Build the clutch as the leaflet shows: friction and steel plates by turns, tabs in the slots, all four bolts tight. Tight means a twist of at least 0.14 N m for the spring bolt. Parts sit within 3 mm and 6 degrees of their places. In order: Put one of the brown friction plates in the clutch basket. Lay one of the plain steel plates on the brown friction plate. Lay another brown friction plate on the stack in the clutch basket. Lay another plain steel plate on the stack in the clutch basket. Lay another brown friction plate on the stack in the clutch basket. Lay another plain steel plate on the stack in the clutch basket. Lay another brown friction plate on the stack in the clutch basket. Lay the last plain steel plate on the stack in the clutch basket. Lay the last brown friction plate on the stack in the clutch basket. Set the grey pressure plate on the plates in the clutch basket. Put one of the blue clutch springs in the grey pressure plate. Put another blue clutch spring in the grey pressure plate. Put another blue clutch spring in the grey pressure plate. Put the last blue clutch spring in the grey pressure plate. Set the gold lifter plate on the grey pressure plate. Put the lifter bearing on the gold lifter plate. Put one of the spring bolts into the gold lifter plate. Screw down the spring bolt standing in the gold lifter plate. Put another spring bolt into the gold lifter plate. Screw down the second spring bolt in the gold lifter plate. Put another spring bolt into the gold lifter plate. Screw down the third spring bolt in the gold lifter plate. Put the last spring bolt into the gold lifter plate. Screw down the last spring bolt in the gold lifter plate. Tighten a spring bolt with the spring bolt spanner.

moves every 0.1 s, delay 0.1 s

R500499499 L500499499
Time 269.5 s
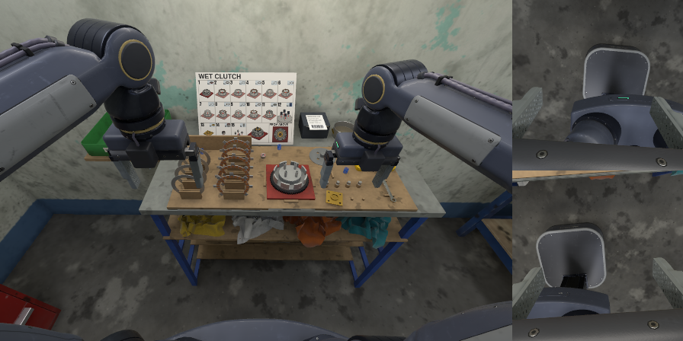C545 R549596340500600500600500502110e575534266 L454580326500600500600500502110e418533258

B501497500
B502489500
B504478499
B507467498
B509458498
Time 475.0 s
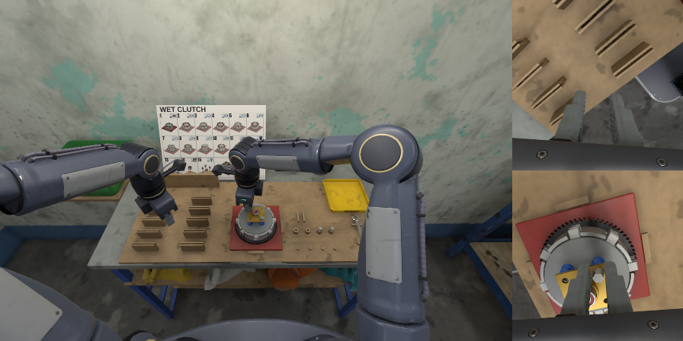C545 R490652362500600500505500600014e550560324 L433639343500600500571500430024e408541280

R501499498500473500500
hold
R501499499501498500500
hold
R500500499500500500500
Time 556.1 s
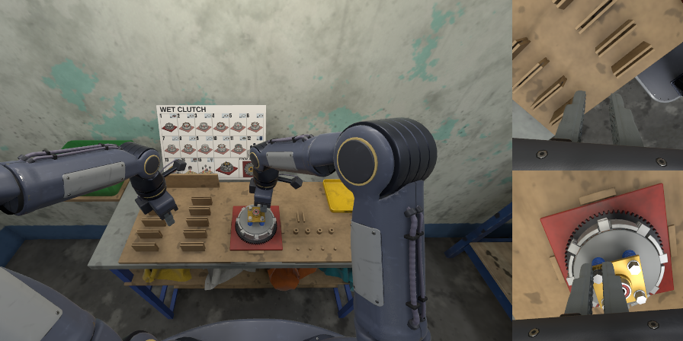C545 R503652362499600500477500403009e537546309 L433639343500600500571500430024e408541280

R502499500500477500500
R502499502500452500500e517506510
R500499503500440500500
R499499503500439500500
R498499502500438500500
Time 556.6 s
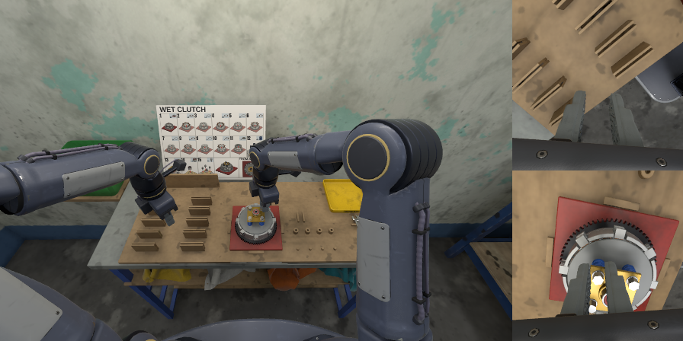C545 R502652363500600500538500408014e541548311 L433639343500600500571500430024e408541280

R498499501501437500500
R497500501500437500500
R497500500500439500500e515511512
R498500500500445500500
R498499499500456500486
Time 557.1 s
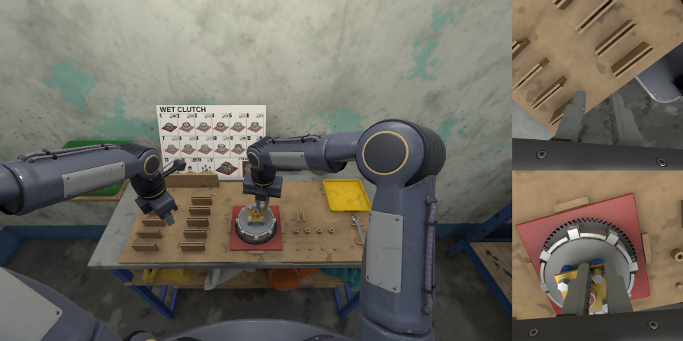C545 R501652364500600500600500494014e548553316 L433639343500600500571500430024e408541280

R499499499500473500500
hold
hold
hold
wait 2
R503499499500524500500
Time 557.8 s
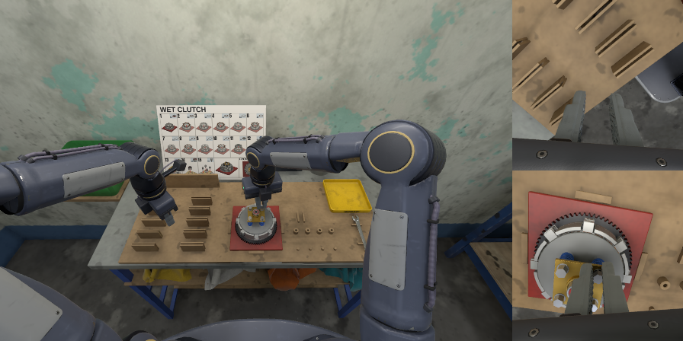C545 R500652364500600500597500526009e551554318 L433640343500600500571500430024e408541280

R504499499500549500500
R505499498500561500500
R505499498500563500500e487492492
R504499497500562499500e487493492
R504499496500562499500
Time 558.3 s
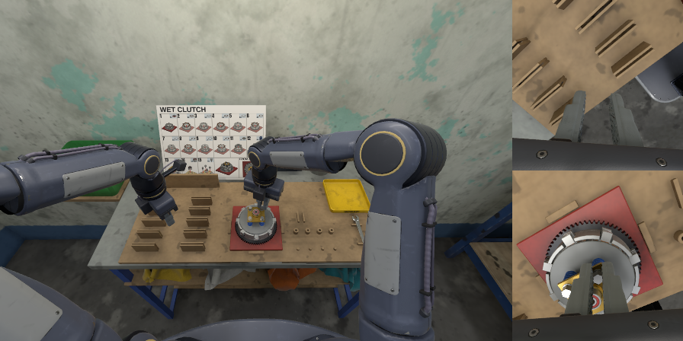C545 R501652364499600500592501461009e546551315 L433640343500600500571500430024e408541281

R503499496500561500500
R502499495500561500500
R502499495500555500500
R501499496500545500514
R501499497500527500505
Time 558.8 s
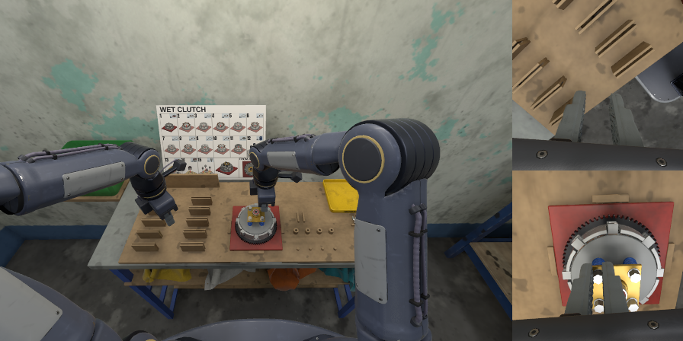C545 R503652363500600500506500400009e538547310 L433639343500600500571500430024e408541280

R501499498500506500500
R501499500500477500500
R501499502500453500500
R501499503501441500500e519508512
R500500503501438500500
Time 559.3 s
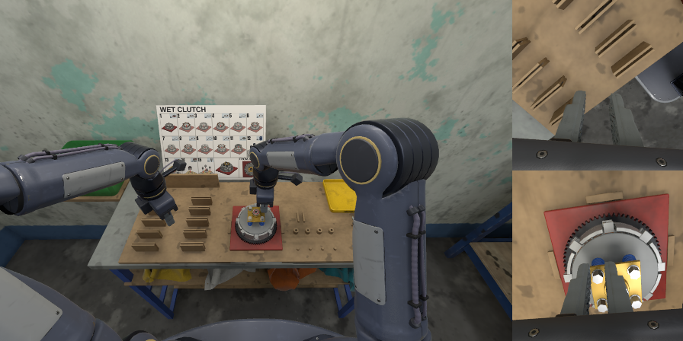C545 R503652363500600500506500400014e539547310 L433639344500600500571500430024e408541281

R499499503500437500500
R498499502500438499500
R497500501500438500500
R497500500500440500500
R498499499500446500500
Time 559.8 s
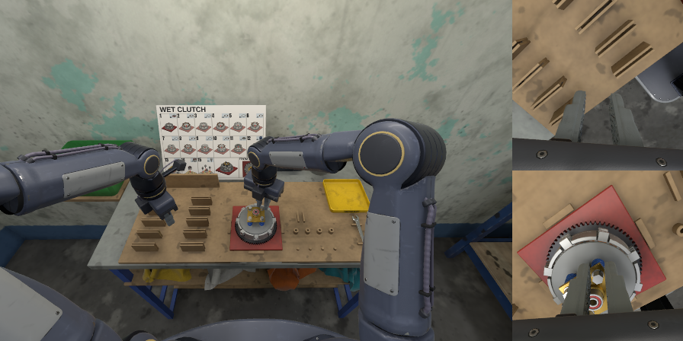C545 R501652364500600500593500463014e547551315 L433639343500600500571500430024e408541280

R497499499500454500486e511509508
R498499499500473500500
R500500499500493500500
R502499499501523500500
R504499499500547500500
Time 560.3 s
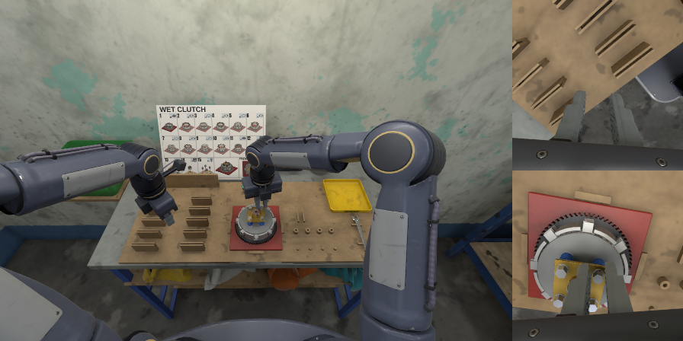C545 R500652364500600500597500525014e551554318 L433639343500600500571500430024e408541280

R505499499500560500500
R505499498500563500500
R504499497500563500500e487492491
R504499496500561500500e488493492
R503499496500562500500
